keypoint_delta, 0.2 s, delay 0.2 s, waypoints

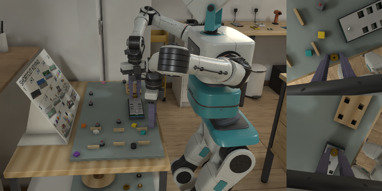R -35 598 1298, 0 100 0, 95 0 31, 24. L 45 629 1080, 0 100 0, 18 0 98, 32. Base. Camera 653, 0 42 91, 100 -1 0

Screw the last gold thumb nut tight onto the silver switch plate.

R500500500505499505495499497 L500500499499501497501501506
